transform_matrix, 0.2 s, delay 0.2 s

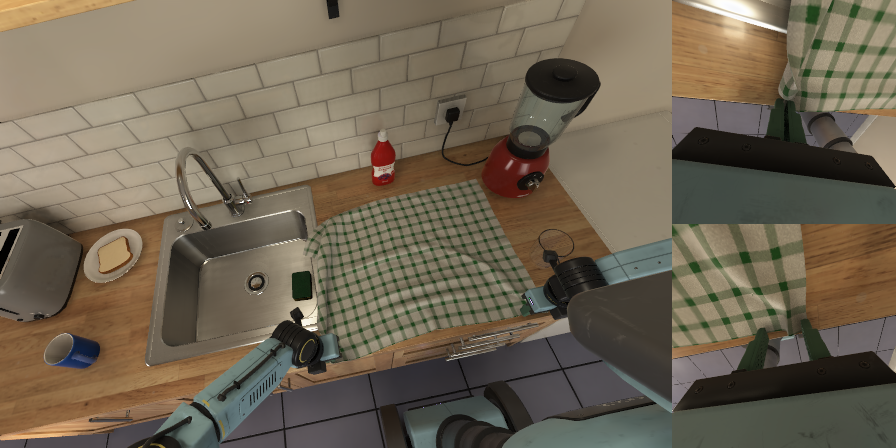R 297 -175 934, 1 0 -100, 0 -100 0, 46. L 289 358 937, -2 -20 -98, 0 -98 20, 3. Camera 145 257 1773, 53 1 -85, -18 -98 -13
right matrix: 1.000 0.002 0.011 0.297 0.002 -1.000 -0.002 -0.175 0.010 0.002 -1.000 0.934; gripper: 0.046
left matrix: 1.000 -0.001 -0.024 0.289 -0.005 -0.980 -0.199 0.358 -0.023 0.199 -0.980 0.937; gripper: 0.003

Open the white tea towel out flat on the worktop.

right matrix: 1.000 0.002 0.010 0.295 0.002 -1.000 -0.004 -0.176 0.010 0.004 -1.000 0.933
left matrix: 1.000 -0.003 -0.020 0.287 -0.008 -0.955 -0.295 0.360 -0.018 0.295 -0.955 0.936; gripper: 0.006
